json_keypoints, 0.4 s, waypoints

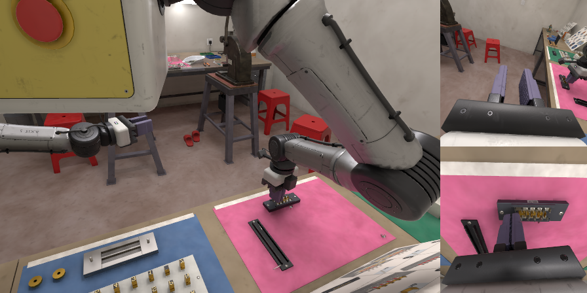R 213 -437 47, 0 0 -100, 50 -86 -1, 1. L 371 -43 221, 56 -83 0, -83 -56 0, 24. Base. Camera -339 -189 554, 86 -11 -51, -10 -99 3
{"right": {"points": [213.6, -437.2, 167.5, 207.7, -427.5, 47.5, 218.4, -445.8, 47.4]}, "left": {"points": [304.8, 56.5, 220.8, 353.4, -55.4, 220.9, 389.6, -31.2, 221.0]}, "base": [0.0, 0.0, 0.000]}

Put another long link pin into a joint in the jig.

{"right": {"points": [233.0, -447.4, 160.6, 229.4, -436.5, 40.5, 237.2, -459.3, 40.6]}, "left": {"points": [304.8, 56.8, 220.9, 353.3, -55.1, 220.9, 389.5, -31.0, 221.0]}}
